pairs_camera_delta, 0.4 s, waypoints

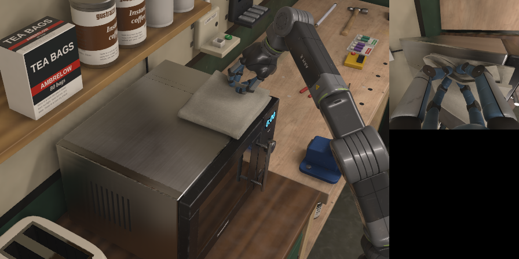R 123 -128 1406, -46 51 72, 17 85 -49, 16, tips 0 -16 147, 18 -1 147, -1 16 147, -18 0 146. Camera 1093, 3 -78 -62

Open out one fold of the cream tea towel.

position x=+1 y=+1 z=-2 grip=-16 thumb thumb_x=+0 thumb_y=+4 thumb_z=-2 index index_x=-8 index_y=+1 index_z=-3 middle middle_x=+1 middle_y=-7 middle_z=-3 ring ring_x=+6 ring_y=+0 ring_z=-2
